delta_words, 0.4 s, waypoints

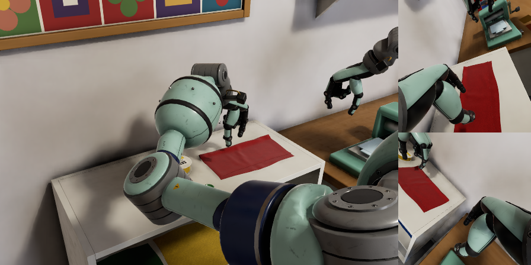R 387 437 955, 1 100 -1, -75 1 67, 28, tips 15 17 124, 15 76 126, 6 44 74, -10 41 66. L 94 483 869, 0 100 -2, -56 -2 -83, 28, tips 15 -17 124, 15 -76 125, 6 -43 74, -10 -40 66. Camera 566, 0 48 88, 100 0 0

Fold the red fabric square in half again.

R right 0t500500500i500500500m500499500r500500500 L right 38 down 57 away 34 tipaway 1 cw 26 tipright 1 open 1t500500500i500500500m500500500r500499500
